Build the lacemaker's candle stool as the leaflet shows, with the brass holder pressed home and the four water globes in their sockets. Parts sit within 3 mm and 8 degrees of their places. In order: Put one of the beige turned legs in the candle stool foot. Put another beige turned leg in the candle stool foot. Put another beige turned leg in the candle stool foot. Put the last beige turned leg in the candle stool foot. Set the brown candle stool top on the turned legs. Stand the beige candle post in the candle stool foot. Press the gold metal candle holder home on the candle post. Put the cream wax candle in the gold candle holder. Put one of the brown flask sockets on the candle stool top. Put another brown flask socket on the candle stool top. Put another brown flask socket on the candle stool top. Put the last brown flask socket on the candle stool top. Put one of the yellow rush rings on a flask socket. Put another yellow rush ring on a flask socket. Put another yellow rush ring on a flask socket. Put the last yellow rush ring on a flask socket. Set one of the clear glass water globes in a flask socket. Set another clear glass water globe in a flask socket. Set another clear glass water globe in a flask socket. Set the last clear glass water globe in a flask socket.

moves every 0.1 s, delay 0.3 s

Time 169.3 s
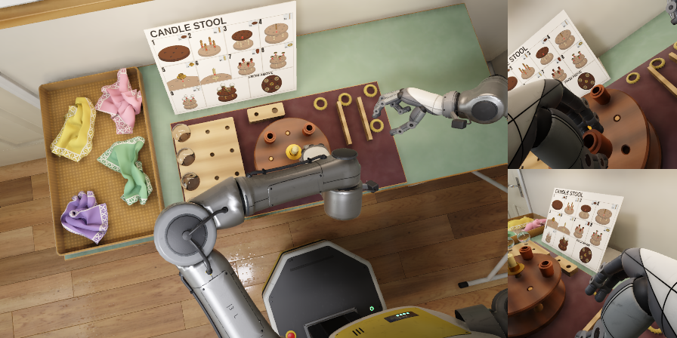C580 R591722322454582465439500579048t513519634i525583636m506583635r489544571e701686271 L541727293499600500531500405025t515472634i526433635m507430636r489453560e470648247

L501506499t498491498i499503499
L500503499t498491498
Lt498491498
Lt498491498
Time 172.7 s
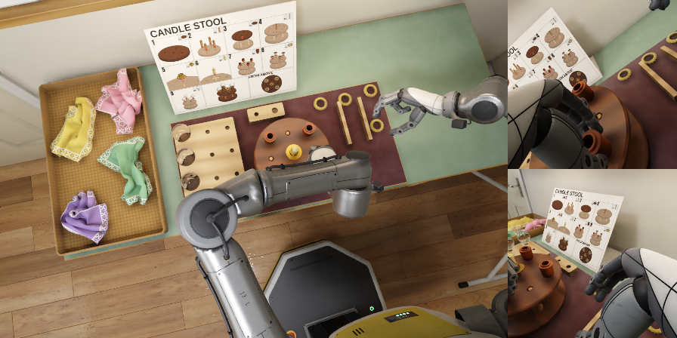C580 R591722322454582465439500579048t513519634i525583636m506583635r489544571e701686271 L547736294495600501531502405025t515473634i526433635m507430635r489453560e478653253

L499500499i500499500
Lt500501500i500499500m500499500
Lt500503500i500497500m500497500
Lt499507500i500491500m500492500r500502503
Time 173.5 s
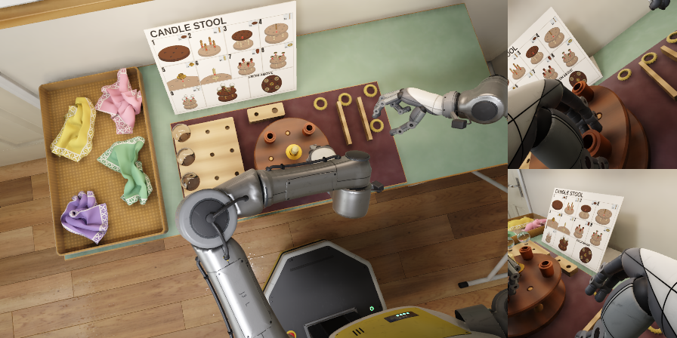C580 R591722322454582465439500579048t513519634i525583636m506583635r489544571e701686271 L547737294495600501531502405032t514476634i526429635m507426635r489453560e478654253

Lr500500503
hold
hold
hold
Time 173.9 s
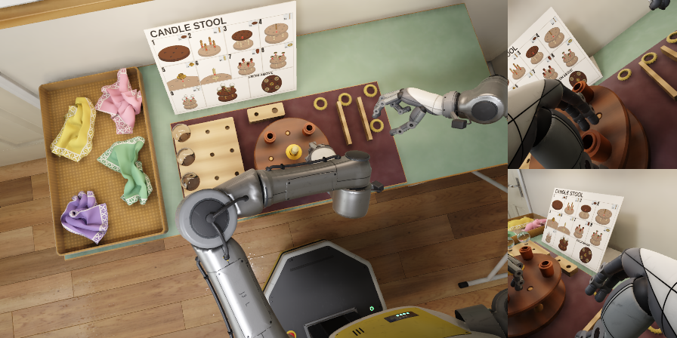C580 R591722322454582465439500579048t513519634i525583636m506583635r489544571e701686271 L547737294495600501531502405055t513485634i526414635m507414635r489456569e478654253

hold
L499496498
L500492498
L500486499
L499480499
L496473497
L491471493
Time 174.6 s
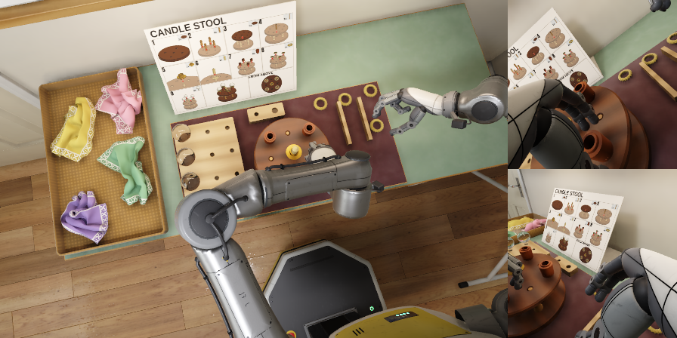C580 R591722322454582465439500579048t513519634i525583636m506583635r489544571e701686271 L547735294495600501531502405055t513485634i526413635m507414635r489456571e478653253

L478480486
L466491480
L458499478
L456502480
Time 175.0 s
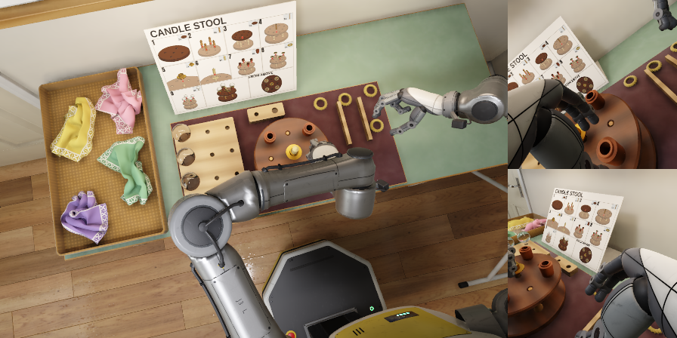C580 R591722322454582465439500579048t513519634i525583636m506583635r489544571e701686271 L545726293495600501531503405055t513485634i526413635m507414635r489456571e475646250

L455504483499499499500
L454505486
L453506487499500499500
L453506487500500499500e466502456
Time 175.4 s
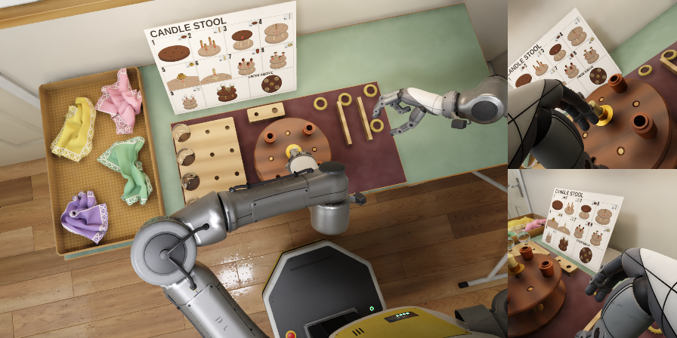C580 R591722322454582465439500579048t513519634i525583636m506583635r489544571e701686271 L530724285496600502531503405055t513485634i526413635m507414635r489456571e461644239

L453506487500500498500
L454507487
L454509487500500499500
L455513487
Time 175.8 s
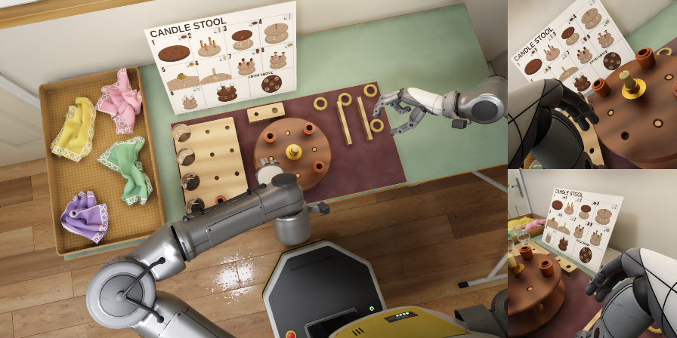C580 R591722322454582465439500579048t513519634i525583636m506583635r489544571e701686271 L510727280497600501531502405055t513485634i526413635m507414635r489456571e445646221

L457516489500500499500e483506462
L460520490
L466524491
L474528492
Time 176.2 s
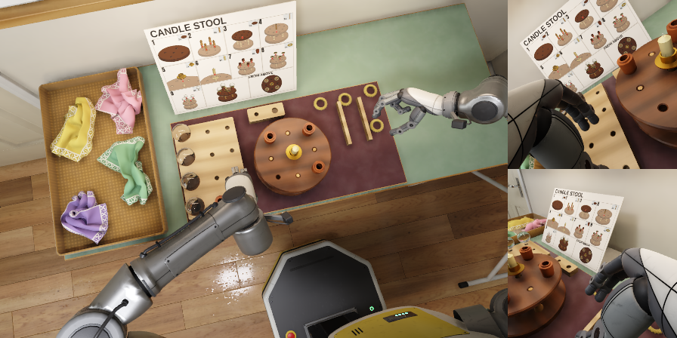C580 R591722322454582465439500579048t513519634i525583636m506583635r489544571e701686271 L491731275499600501531501405055t513485634i526413635m507414635r489456571e434648202

L484529495
L492529498
L498525499
L500521499
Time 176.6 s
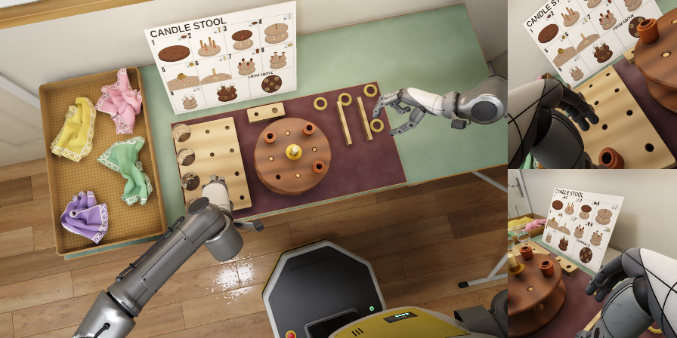C580 R591722322454582465439500579048t513519634i525583636m506583635r489544571e701686271 L477741271500600501530501405055t513485634i526413635m507414635r489456571e430652190

L501517499
L500513499
L500509500
L500506500e501501506
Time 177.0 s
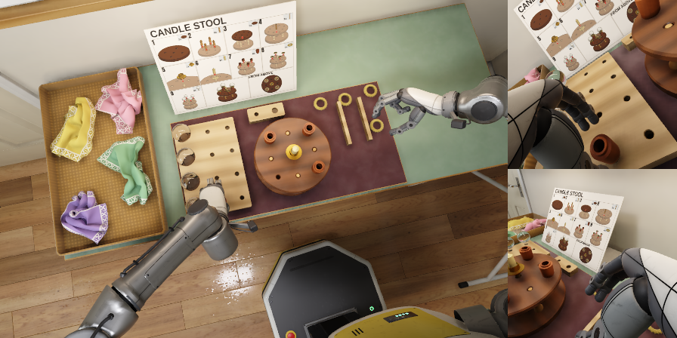C580 R591722322454582465439500579048t513519634i525583636m506583635r489544571e701686271 L475752271500600501531501405055t513485634i526413635m507414635r489456571e429658192

hold
hold
hold
hold
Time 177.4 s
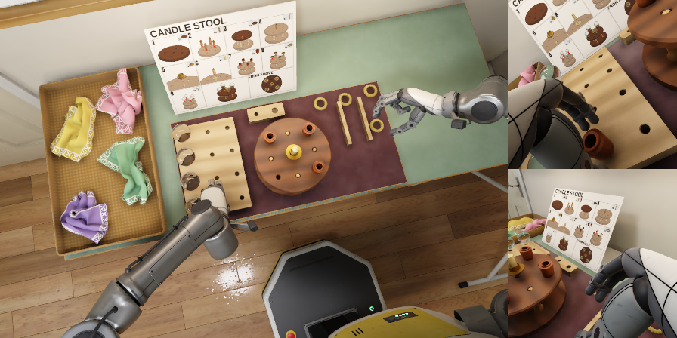C580 R591722322454582465439500579048t513519634i525583636m506583635r489544571e701686271 L475757271500600501531501405055t513485634i526413635m507414635r489456571e429660195

hold
hold
L501499499
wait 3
Lt501496500i500503500m500504500
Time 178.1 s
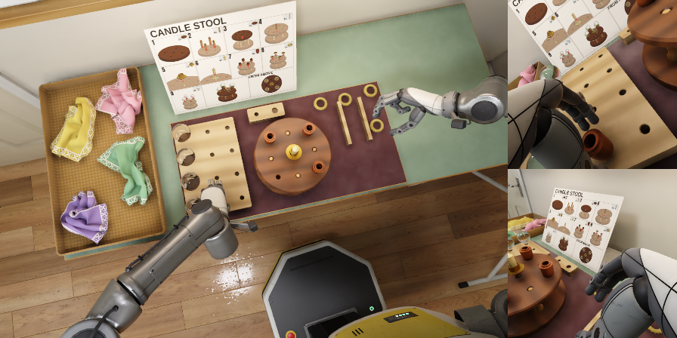C580 R591722322454582465439500579048t513519634i525583636m506583635r489544571e701686271 L475757271500600501531501405055t513485634i526413635m507414635r489456571e429660195

L501500499t501495500i500505500m500505500
Lt501495500i500505500m500505500
Lt501496500i500505500m500505500
Lt501496500i500505500m500505500
L500499498t501496500i500505500m500505500
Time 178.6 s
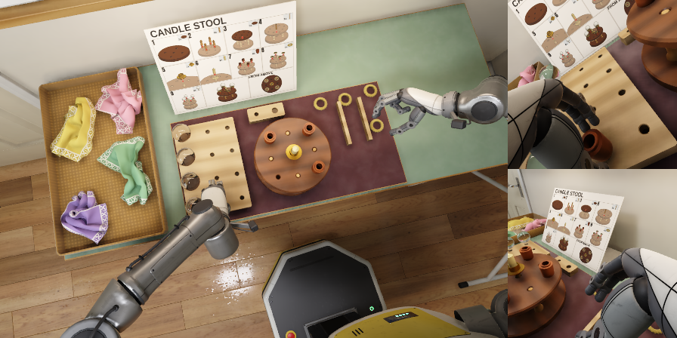C580 R591722322454582465439500579048t513519634i525583636m506583635r489544571e701686271 L475757271500600501531501405048t513481634i526417635m507418635r489456571e429660195

Lt501496500i500505500m500505500
Lt501496500i500505500m500505500
Lt501496500i500505500m500505500
Lt501496500i500505500m500505500
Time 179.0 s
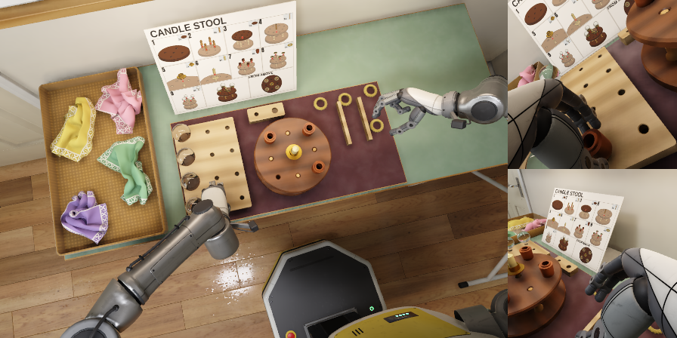C580 R591722322454582465439500579048t513519634i525583636m506583635r489544571e701686271 L475757271500600501531501405036t514477634i526424635m507424635r489456571e429660195

Lt500501500i500505500m500501500
Lt500501500i500505500
Lt500497500i500501500m500502499
Lt501490498i499501499m499505498r500500499
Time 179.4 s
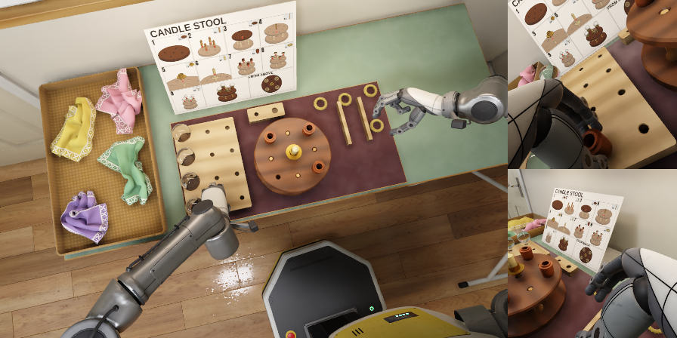C580 R591722322454582465439500579048t513519634i525583636m506583635r489544571e701686271 L475757271500600501531501405028t515474634i526430635m507429636r489456571e429660195

Lt501487497i499503498m499506498r500500497
Lt501488497
Lt501490498i499505499m500507498r500500497
Lt500490498r500500497
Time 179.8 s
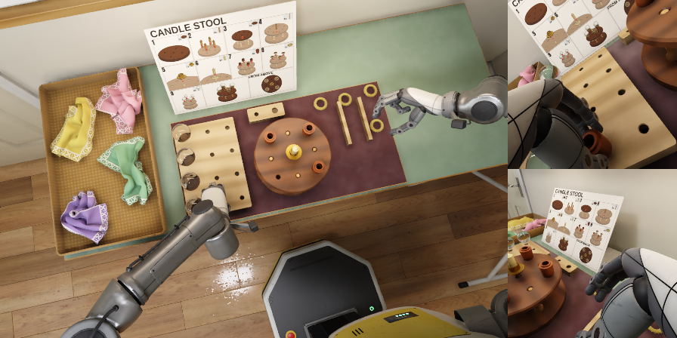C580 R591722322454582465439500579048t513519634i525583636m506583635r489544571e701686271 L475757271500600501531501405027t515473634i526431636m507429635r489456571e429660195

Lt500490498r500500497
Lt500489498r500499497
Lt500488498r500499497
Lt500488497r500499497
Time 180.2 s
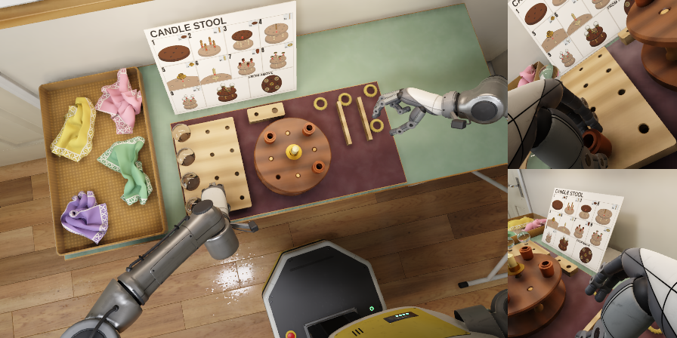C580 R591722322454582465439500579048t513519634i525583636m506583635r489544571e701686271 L475757271500600501531501405025t515472634i525431635m507429636r489456566e429660195

Lt500488497i500505499r500499497
Lt500487497m500508498
Lt500487497m500508497r500499499
Lt500487497i499506498r500499499
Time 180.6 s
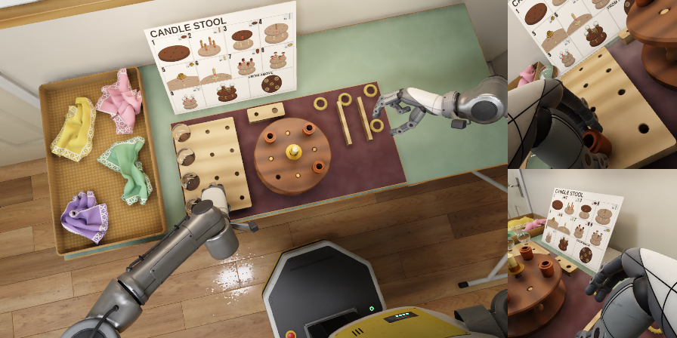C580 R591722322454582465439500579048t513519634i525583636m506583635r489544571e701686271 L475757271500600501531501405025t515472634i525431635m507429636r489455562e429660195

Lt500487497
Lt500486497
Lt500486496
Lt500486496
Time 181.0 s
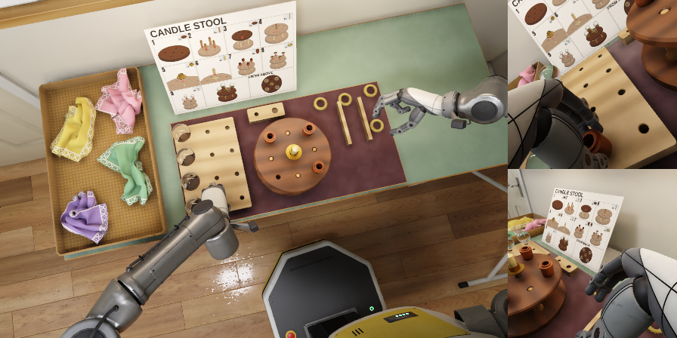C580 R591722322454582465439500579048t513519634i525583636m506583635r489544571e701686271 L475757271500600501531501405025t515472634i526432635m507430636r489454560e429660195

Lt500485496
Lt500486497
L500497499t500486497
L500493499t500486497
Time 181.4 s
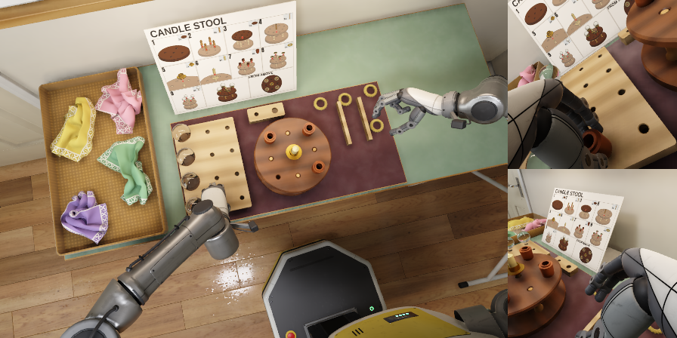C580 R591722322454582465439500579048t513519634i525583636m506583635r489544571e701686271 L475757271500600501531501405025t515472634i526432635m507430636r489454560e429660195

L500488499t500485496
L500483499t500485496
L500479498t500485496
L501476499t500486497m500508497
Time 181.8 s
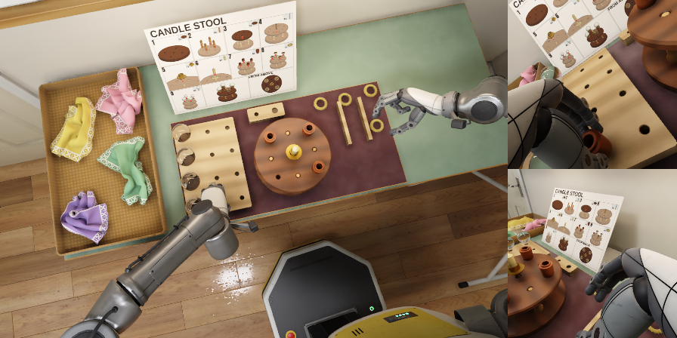C580 R591722322454582465439500579048t513519634i525583636m506583635r489544571e701686271 L475755271500600501531501405025t515472634i526432635m507430636r489454560e429659194

L504472500t500486497
L511469502t500486497
L518467506t500486497
L525468510499500500500t500485496
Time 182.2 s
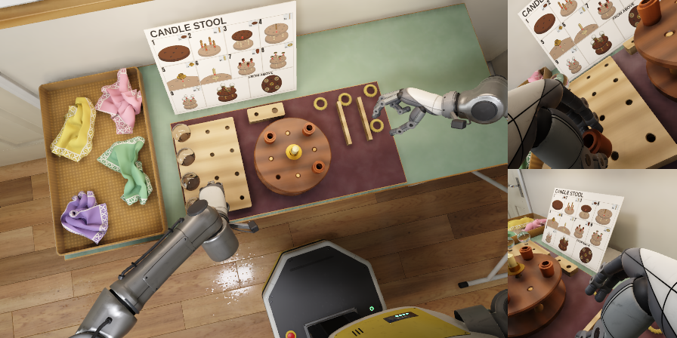C580 R591722322454582465439500579048t513519634i525583636m506583635r489544571e701686271 L476746271500600501531501405025t515472634i526432635m507430636r489454560e429655191

L532471512t500485496e513487530
L538476514t500486496
L542483516500500501500t499486497m499509497
L542489516t499486497
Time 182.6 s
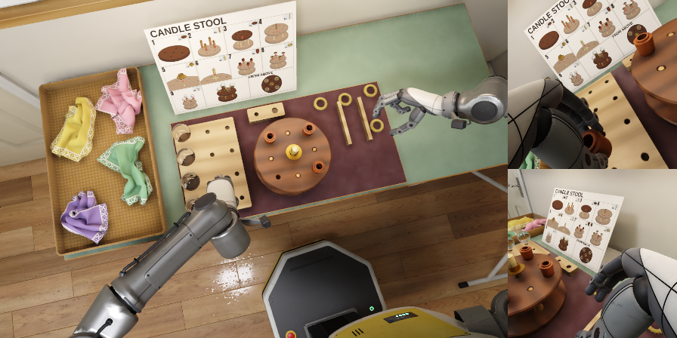C580 R591722322454582465439500579048t513519634i525583636m506583635r489544571e701686271 L484733274500600500531500405024t515472634i526433635m507430636r489454560e431650194

L541494515500500501500t499486497i499504499
L537498513t499486496e526499541
L533500512500500501500t499486496
L529501511t499486497
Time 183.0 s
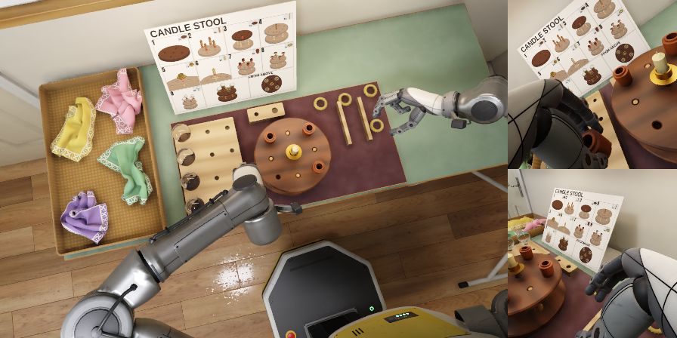C580 R591722322454582465439500579048t513519634i525583636m506583635r489544571e701686271 L501727281499600500531500405024t515472634i526433635m507430636r489454560e438646211

L524501509t499486497
L518504506t499486497
L511508503t499486496
L505509501t499486496
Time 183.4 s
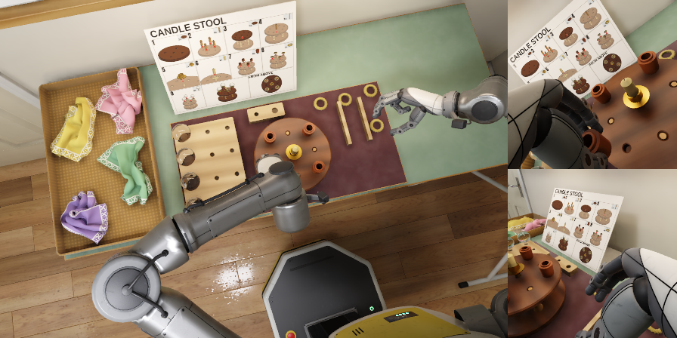C580 R591722322454582465439500579048t513519634i525583636m506583635r489544571e701686271 L513727286498600500531500405024t515471634i525432635m507429636r489454560e448646226

L501506499t499486496
L500503499t499487496
Lt498487497
L499500499500500500500t498487497
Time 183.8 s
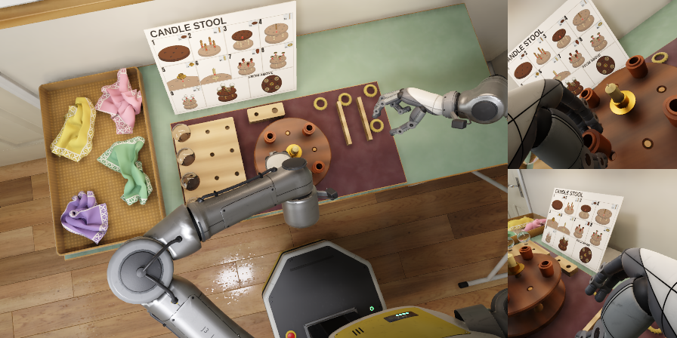C580 R591722322454582465439500579048t513519634i525583636m506583635r489544571e701686271 L519730288498600500531500405024t515471634i525432635m507429636r489454560e453648232

Lt498486497
Lt498486497
Lt498486497
Lt498486496
L499499498t498486496
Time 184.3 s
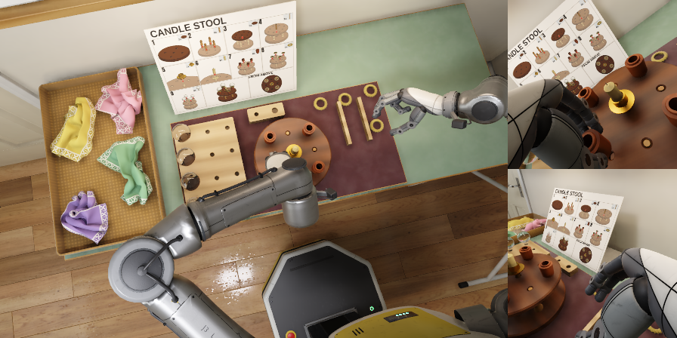C580 R591722322454582465439500579048t513519634i525583636m506583635r489544571e701686271 L518731289498600500531500405024t515472634i525433635m507430636r489454560e453649232

Lt498486496m500509496
Lt498486496
Lt498486497
Lt498486497
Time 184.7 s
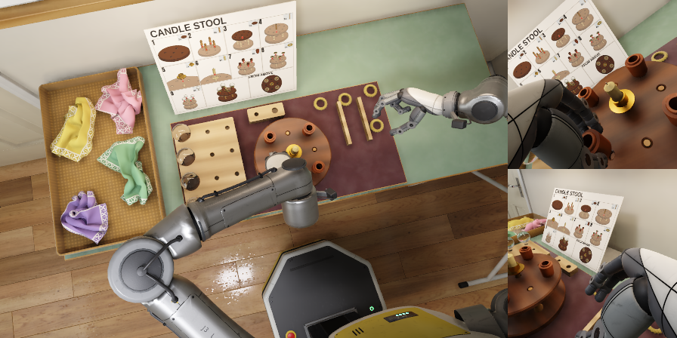C580 R591722322454582465439500579048t513519634i525583636m506583635r489544571e701686271 L518731288498600500531500405024t515471634i525433635m507430636r489454560e453649232

Lt498486497
L500502498501500501500t498486496
L501504497502500501500t498486496
L501505497t497486496
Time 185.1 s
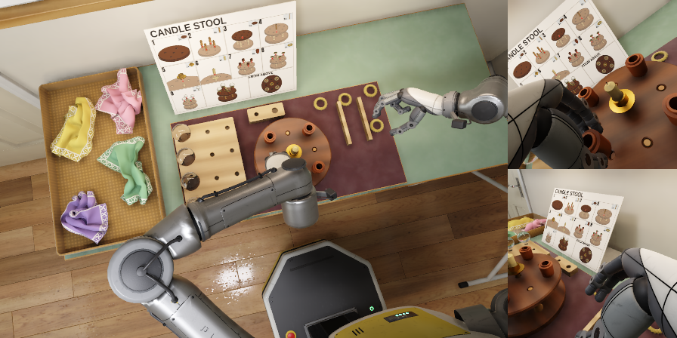C580 R591722322454582465439500579048t513519634i525583636m506583635r489544571e701686271 L518731288498600500531500405024t515472634i525433635m507430635r489454560e453649232

L499504498t497486496
L499505498t497486496
L499505498t497486496
L499504499t497486497
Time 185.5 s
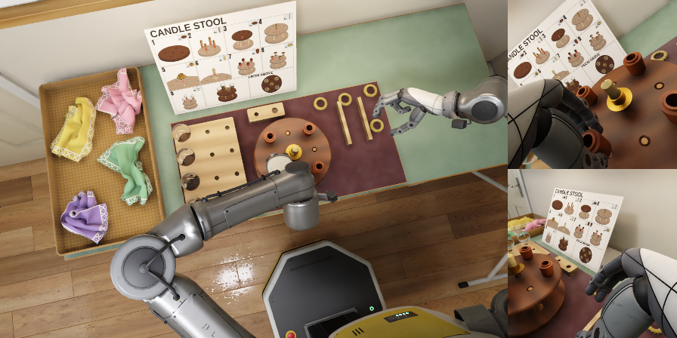C580 R591722322454582465439500579048t513519634i525583636m506583635r489544571e701686271 L519733288497600501531502405024t515472634i525433635m507430635r489454560e453650233

L499504499t497486497
L499504498t497486497
L499504498t497486496
Lt497486496
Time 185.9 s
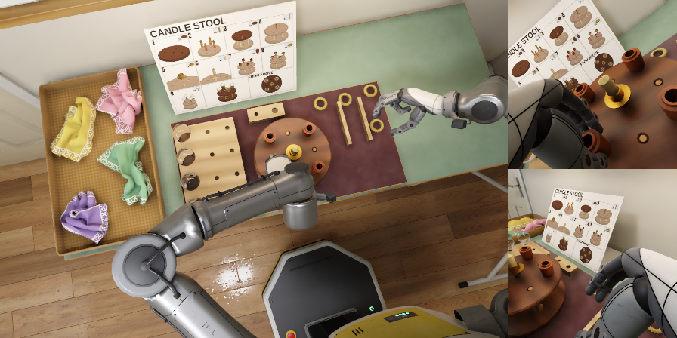C580 R591722322454582465439500579048t513519634i525583636m506583635r489544571e701686271 L519735288497600501531502405024t515472634i525433635m507430635r489454560e453651234

L500501499t497486496
Lt497486496
Lt497486496
Rt500498500i500502500m500502500 Lt497490498i500503500m500507498
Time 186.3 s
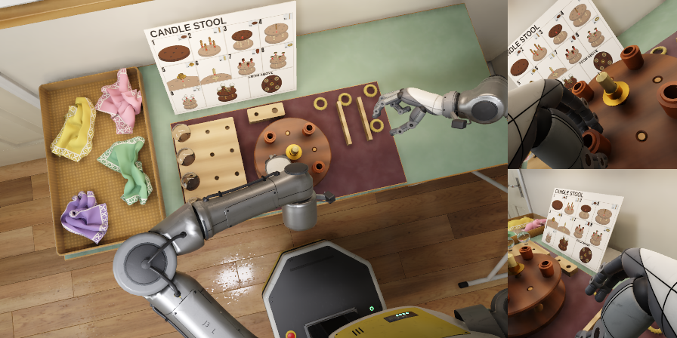C580 R591722322454582465439500579048t513519634i525583636m506583635r489544571e701686271 L518736288497600501531502405024t515472634i525433635m507430635r489454560e453652234

R500500499500501499500t499495500i500505500m500505500 Lt499497499i500501499m500502499
R501502500501502498500 Lt500501500i500499500m500499500
R503504502502503495500
R504506503503504494500 Li500499500m500499500
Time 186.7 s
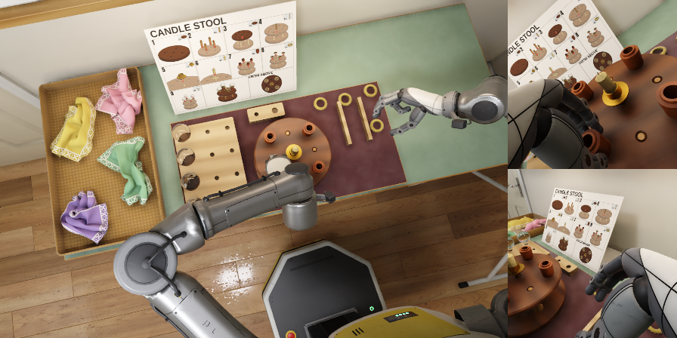C580 R591722322454582465439500579050t513518634i525584636m506584635r489544571e701686271 L519737288497600501531502405025t515472634i526433635m507430635r489454560e453652234

R503503502 Lt500501500i500499500m500499500e494518499
Lt500503500i500497500m500497500e488536496
Lt499506500i500491500m500493500r500501503e488547495
Lt499508500i500488500m500491500r500501506e489550494
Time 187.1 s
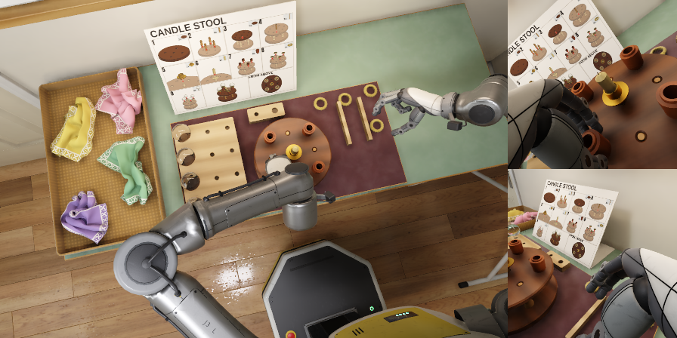C580 R593725324458585470443501582057t513514634i525588635m506588635r489544571e701684272 L519737288496600501531502405028t515473634i526431635m507428636r489454560e453652234

Re497502502 Lt498509500i500487500m500490500r500501507e492550494
Li500491500m500493500r500501506e496551494
Lr500501505e499551494
Lt500501500r500501503e502552494
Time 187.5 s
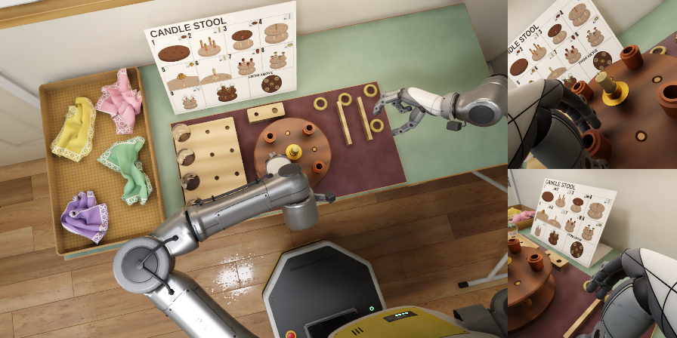C580 R593725324458586470443501582057t513514634i525588635m506588635r489544571e701683271 L518737288497600501531502405045t513481634i526420635m507419636r489455564e448669232

Lr500501502e506552494
Le510551493
R502503502501503497500 L499498499e509536495
R506510505503506493500 L499496499
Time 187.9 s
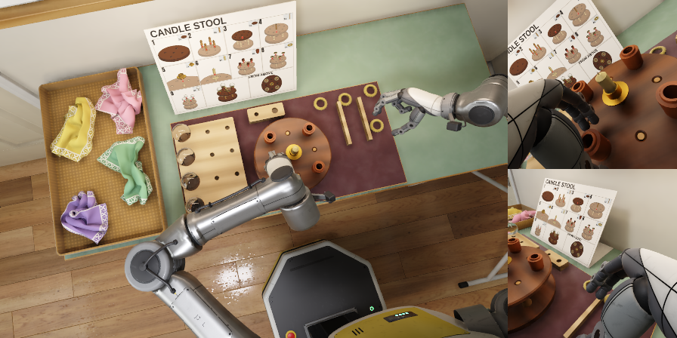C580 R593725324458586470443501582057t513514634i525588635m506588635r489544571e701684271 L519737288497600501531502405055t513485634i526414635m507414636r489456570e447689230

R510515508505508489500 L500492499
R512517510506508488500 L500487499
R511521511506509488500 L499482499
R510524511506509487500 L499478498500501499500
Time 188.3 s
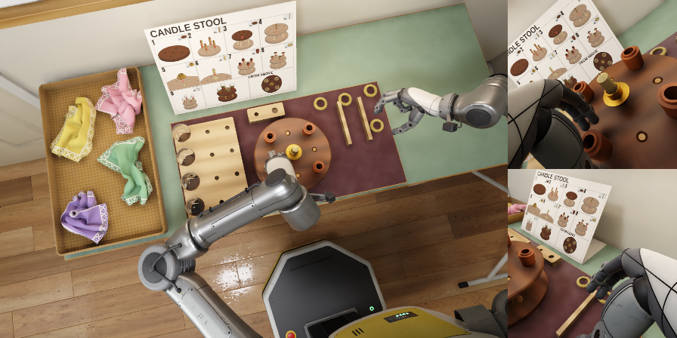C580 R595728326462589475448502585057t513514634i525588635m506588635r489544571e701682272 L518736288497600501531502405055t513485634i526414635m507414636r489457571e450703228

R508526509506510487500 L492477495501501496500e491494492
R506526507506510487500 L482479492501502493500
R503526504506509487500 L472487488502503491500
R500524502506508488500 L465495484502503489500
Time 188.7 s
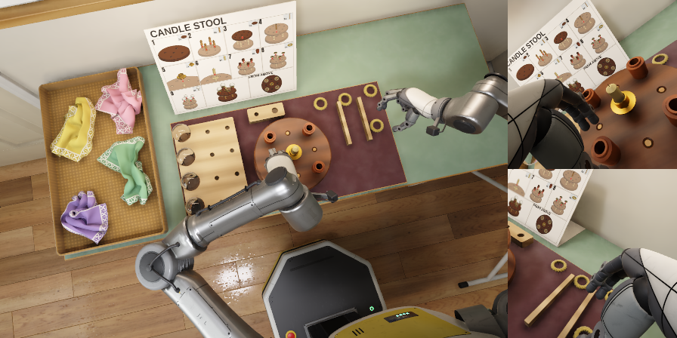C580 R600738332476596486460503591057t513514634i525588635m506588635r489544571e699679274 L518728288498600501530502405055t513485634i526414635m507414636r489457571e450699229

R499523500505507490500 L461500483502504487500e467509437
R499522499504506491500 L460501484502504485500
R499521499503505493500 L460502484502504484500
R499518499502504495500 L460502484503505484500
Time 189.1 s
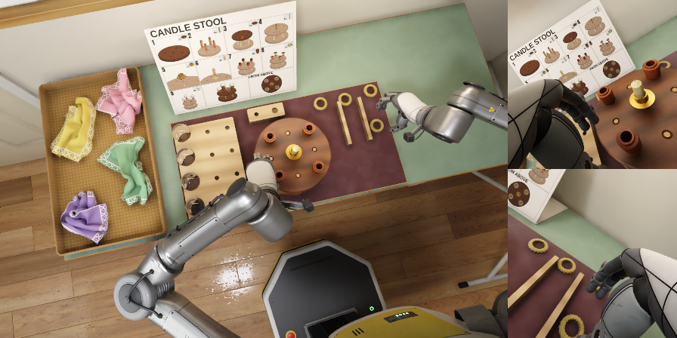C580 R602749334490599496472501596057t513514634i525588635m506588635r489544571e694681278 L507724283511599504527501404055t513485634i526414635m507414636r489457571e439698215

R499516498501502497500 L463502485503505484500
R500515498 L465502486503504484500e495510445
R500513499 L469502487503504484500
R501511500 L472502489502504485500
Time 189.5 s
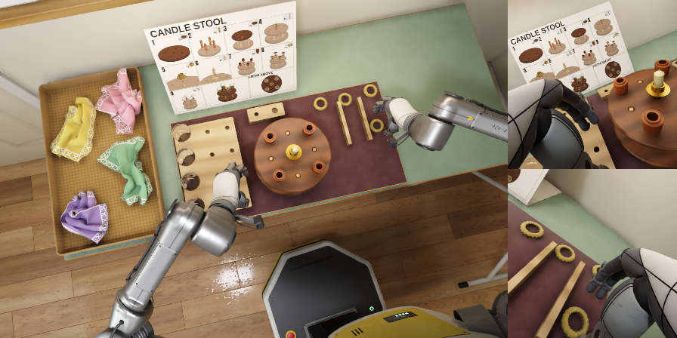C580 R602758335499600500479500598057t513514634i525588635m506588635r489544571e690686281 L492724276533594506520499402055t513485634i526414635m507414636r489457571e429701186

R501508500 L478502491502503487500
R501507500 L483502493502503489500
R500505499 L488502495501502492500
R500503499 L492501497501501495500
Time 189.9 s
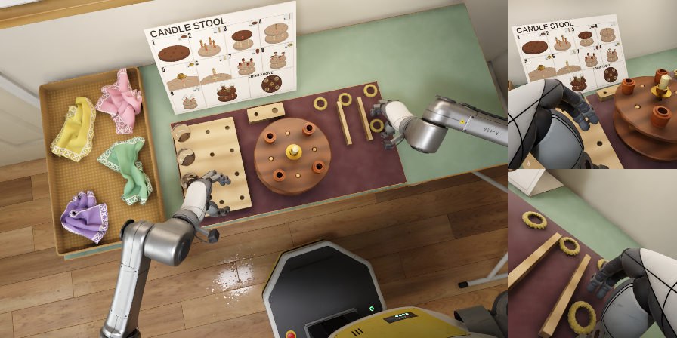C580 R602763334500600500479500598057t513514634i525588635m506588635r489544571e688689281 L481724272551586507514499401055t513485634i526414635m507414636r489457571e428704166

L496500498
L499500499500500499500
L501499499
hold
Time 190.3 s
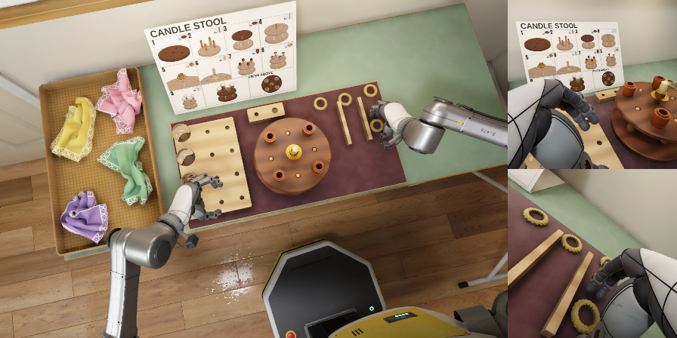C580 R602765335500600500479500598057t513514634i525588635m506588635r489544571e688691282 L475725270561579507511500401055t513485634i526414635m507414636r489457571e430709160

hold
hold
R501499500
R502499500 L502499500
L503499500
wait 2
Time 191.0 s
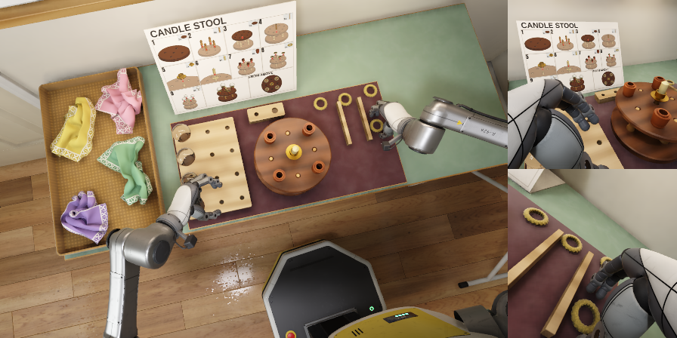C580 R602765335500600500479500598057t513514634i525588635m506588635r489544571e688691282 L475725270561579507511500401055t513485634i526414635m507414636r489457571e430710160

hold
R501501499501500500500
R500503499502500500500
R500504499
R499503499501500500500
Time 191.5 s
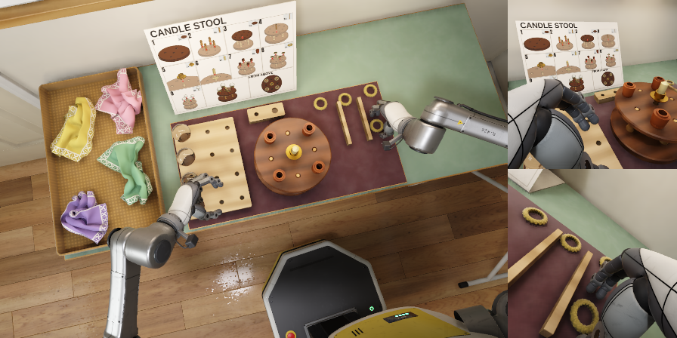C580 R602765335500600500479500598057t513514634i525588635m506588635r489544571e688691281 L476725270561579507511500401055t513485634i526414635m507414636r489457571e430710160

R500501500
hold
hold
Rt501505500i500497500m500496500
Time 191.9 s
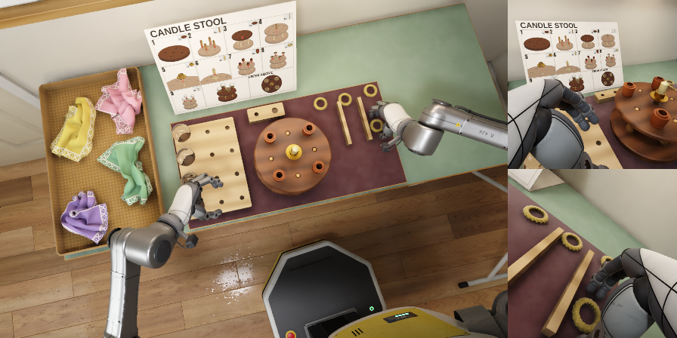C580 R602767335500600502479498598058t513514634i525588635m506588635r489544571e688692281 L476725270561579507511500401055t513485634i526414635m507414636r489457571e430710160

Rt501506500i500495500m500495500
Ri500495500m500495500
Rt501505500i500495500m501495500
Ri500495500m501495500
Rt501504500i500495500m500495500
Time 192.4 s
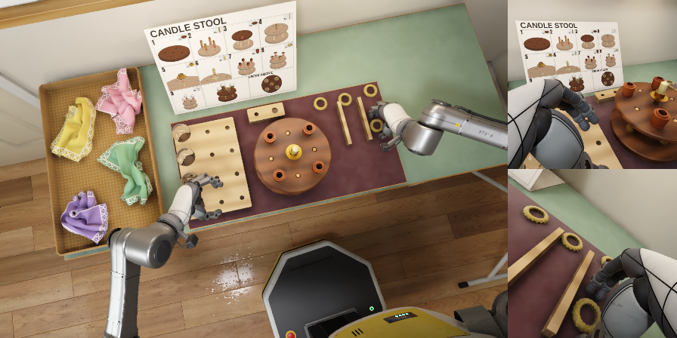C580 R602767335500600502479498598053t513516634i525585636m506585635r489544571e688692281 L476725270561579507511500401055t513485634i526414635m507414636r489457571e430710160

Rt501505500i500495500m500495500
Ri500495500m500495500
Rt501505500i500495500m500495500
Rt500502500i500495500m500499500
